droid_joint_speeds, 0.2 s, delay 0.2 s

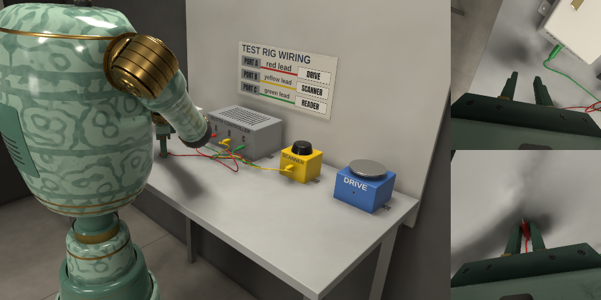R joints 46 -13 -74 76 79 -124 -28, 332 133 12, 0 0 -100, 53 85 -1, 19. L joints 104 58 -124 104 -113 75 -135, 439 329 93, 0 0 -100, 34 -94 -1, 34. Torso joints 387. Base. Camera -356 -888 584, 63 65 -42, 72 -69 1

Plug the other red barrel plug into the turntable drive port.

[0.05, 0.03, 0.04, 0.15, 0.15, -0.17, 0.17, 1.00, 0.00, 0.00, 0.00, 0.00, 0.00, 0.00, 0.00, 0.69, 0.000, 0.000, 0.000, 0.00]
